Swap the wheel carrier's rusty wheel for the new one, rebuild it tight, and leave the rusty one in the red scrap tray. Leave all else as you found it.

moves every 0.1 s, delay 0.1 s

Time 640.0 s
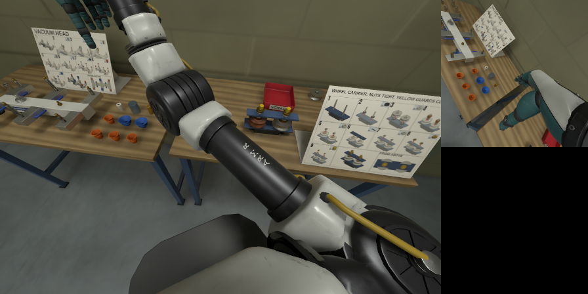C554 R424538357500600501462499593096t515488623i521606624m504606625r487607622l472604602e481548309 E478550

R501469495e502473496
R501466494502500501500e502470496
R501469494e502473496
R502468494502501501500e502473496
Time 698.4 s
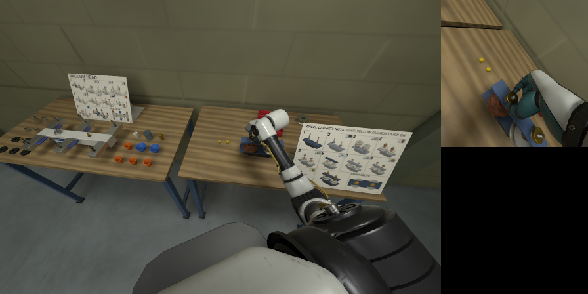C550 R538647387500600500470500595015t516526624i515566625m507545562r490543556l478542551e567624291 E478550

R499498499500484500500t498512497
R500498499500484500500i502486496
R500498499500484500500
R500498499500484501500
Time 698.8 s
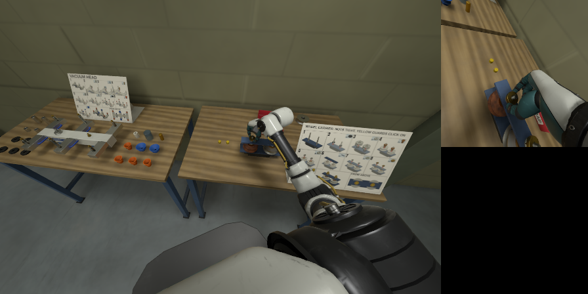C550 R538647387500600500446500584015t516526624i515566625m507545562r490543556l478542551e572620293 E478550

R500498499500484501500
R500498499500484500500
R499498499500484500500
R500498499500484500500
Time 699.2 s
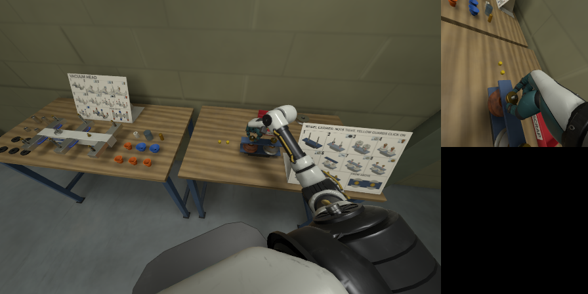C550 R538647387500600500428500570015t516526624i515566625m507545562r490543556l478542551e575617296 E478550

R500497499500488500500t498510498i502488497
R500498499500494500500i502487497
Rt499512497i503486496
Rt498508498i502490497
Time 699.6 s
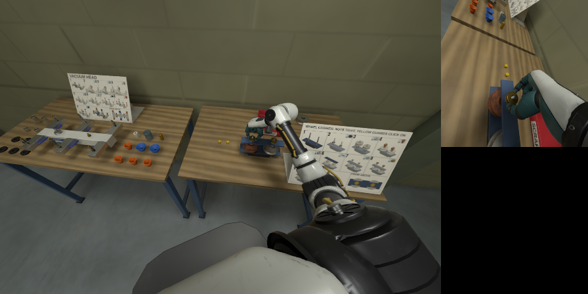C550 R538647387499600499419500559015t515526624i515566625m507545562r490543556l478542551e575615298 E478550

Rt498504499i501494499m500500501
R499498498500498500500t498505499i501492498m500499501l501499501
R499498498500487500500t499504499i501493498m500499502r500500501
R500498499500476500500
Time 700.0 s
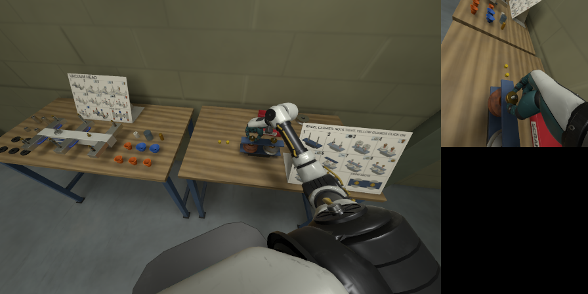C550 R538647387499600499418500557015t514526624i515567625m507545563r490543556l478542551e575615299 E478550

R499498499501470500500t500505499i501491498
R499498499501471500500t500507499i501490498
R499497498500474500500t500505499i501492498m500500499r500500499
R499498498500476500500t499504499i501493498
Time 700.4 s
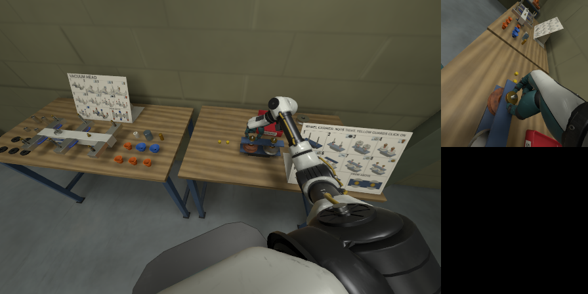C550 R538647387500600500402500520014t515526624i515567625m507544564r490543557l478541552e570611306 E478550

R500498498500477500500i501493499m499500500r500500501
R500498498500484500500m500500501r500500501
hold
hold
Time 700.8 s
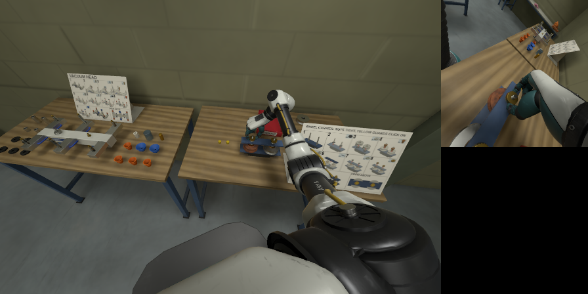C550 R538647386499600500400499493015t514526624i515567626m506544564r490543558l478541552e564608313 E478550

hold
R500498498500500500500t500502500i501496499
Rt501500500i500499500
Rt500498500i500502500
Rt500496500i500504500
R499498499t500495500i500504500
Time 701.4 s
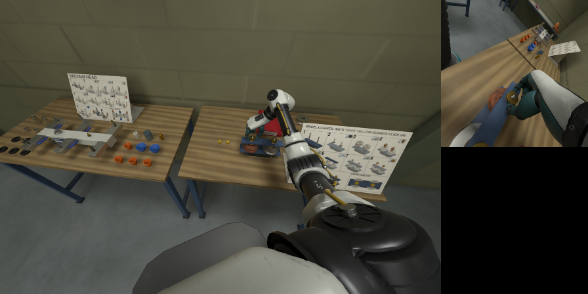C550 R538647386499600500400499493017t514525624i515569626m507544565r490543558l478541552e563608313 E478550

Rt500498500i500504500
Rt500499500m500499504r500500502l500499502
Rt501500500m500499507r500497504l501497503
Rm499499507r500497504l500498505
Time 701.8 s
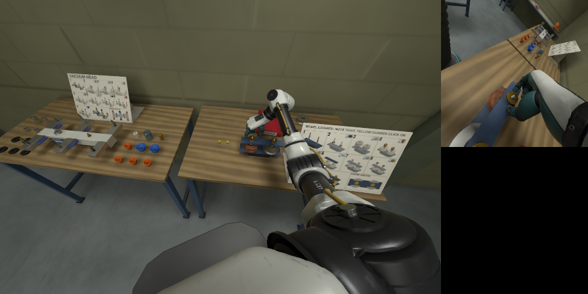C550 R538647387499600500400499493022t514521624i515573626m507544566r490542558l478541552e563608313 E478550

Rm499500505r500500502
Rt500499501r500500502l500500503
Rr500500502
Rm500500501r500500502l501500502
Rr500500502
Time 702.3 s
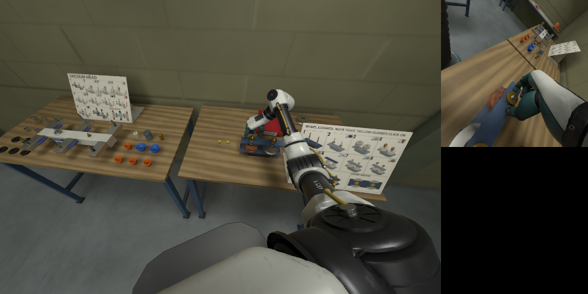C550 R537647387499600500400499493023t515520625i515574626m506543573r490540564l479539558e563608313 E478550

Rr500500502
Rr500500502
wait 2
R500498498500504500500
R500498498500513500500
R500498498500521500500
